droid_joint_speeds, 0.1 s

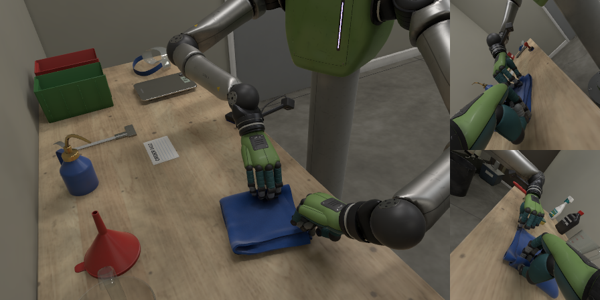R joints 71 16 -90 93 48 -42 32, 522 147 930, 11 17 -98, 53 82 21, 10, tips 15 36 123, 21 60 125, 4 62 125, -12 57 122, -28 58 110. L joints 47 43 -39 65 111 -90 -100, 556 272 915, 8 -34 -94, 26 91 -31, 0, tips 21 -44 80, 19 -41 121, 6 -43 75, -10 -40 66, -22 -39 60. Camera 987 522 1476, -55 -61 -58, -70 71 -9

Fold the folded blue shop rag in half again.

[0.00, 0.00, 0.00, 0.00, 0.00, 0.00, 0.00, 1.00, 0.000, 0.000, 0.000, 0.000, 0.000, 0.000, 0.000, 0.000, 0.000, 0.000, -0.015, 0.002, 0.000, 0.000, 0.000, 0.00, 0.00, 0.00, 0.00, 0.00, 0.00, 0.00, 0.99, 0.000, 0.000, 0.000, 0.000, 0.000, 0.000, 0.000, 0.000, 0.000, 0.000, 0.000, 0.000, 0.000, 0.000, 0.000]
